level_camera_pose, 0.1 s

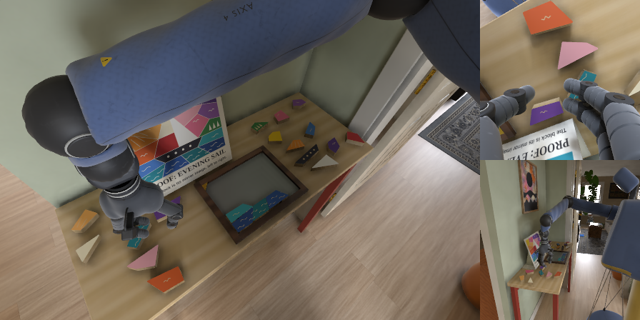R -176 548 211, 1 100 -1, -99 1 -15, 40, tips 0 -48 176, 15 15 178, -15 15 178. Base. Camera 629, 5 80 60, 100 -7 0
R456637303501600499401501485040t500500500i500500500m500500500 B500500500

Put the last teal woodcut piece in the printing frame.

R449638302501600500400501499040i500499499
